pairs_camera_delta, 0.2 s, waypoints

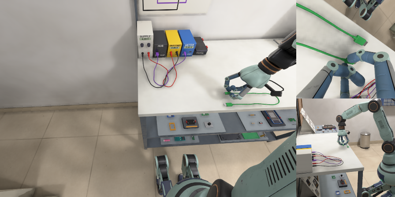R 369 -22 529, -29 55 78, -95 -10 -29, 21, tips 0 27 99, 13 5 130, -13 5 130. Base. Camera 451, 0 -55 -84

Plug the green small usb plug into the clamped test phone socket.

position x=-11 y=-2 z=-1 rotation rx=+0.0 ry=+0.9 rz=+2.4 grip=-15 thumb thumb_x=+0 thumb_y=+0 thumb_z=+0 index index_x=-8 index_y=-1 index_z=-5 middle middle_x=+8 middle_y=-1 middle_z=-5
